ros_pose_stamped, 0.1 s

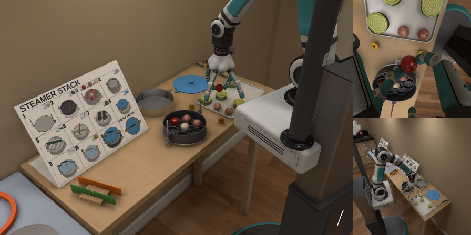R 421 60 1025, 0 -1 -100, -88 48 -1, 158, tips 0 -119 127, 21 -7 148, 67 93 131, -67 93 131, -20 -6 147. Base. Camera -522 874 1763, 68 -44 -58, -55 -83 -2
pose: {position: {x: 0.4210, y: 0.0597, z: 1.0247}, orientation: {x: 0.509, y: -0.861, z: 0.004, w: 0.002}}
gripper: {position: 0.1581}
thumb: {thumb_x: 0.0000, thumb_y: -0.1185, thumb_z: 0.1268}
index: {index_x: 0.0207, index_y: -0.0069, index_z: 0.1478}
middle: {middle_x: 0.0673, middle_y: 0.0929, middle_z: 0.1310}
ring: {ring_x: -0.0674, ring_y: 0.0928, ring_z: 0.1310}
little: {little_x: -0.0199, little_y: -0.0059, little_z: 0.1466}
base: {forward: 0.0000, left: 0.0000, turn_left: 0.000}

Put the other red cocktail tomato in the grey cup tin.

pose: {position: {x: 0.4053, y: 0.0995, z: 1.0189}, orientation: {x: 0.575, y: -0.818, z: -0.001, w: 0.001}}
thumb: {thumb_x: 0.0000, thumb_y: -0.1185, thumb_z: 0.1274}
index: {index_x: 0.0096, index_y: -0.0061, index_z: 0.1427}
middle: {middle_x: 0.0686, middle_y: 0.0943, middle_z: 0.1293}
ring: {ring_x: -0.0689, ring_y: 0.0940, ring_z: 0.1295}
little: {little_x: -0.0089, little_y: -0.0057, little_z: 0.1413}
base: {forward: -0.0001, left: 0.0001, turn_left: 0.000}
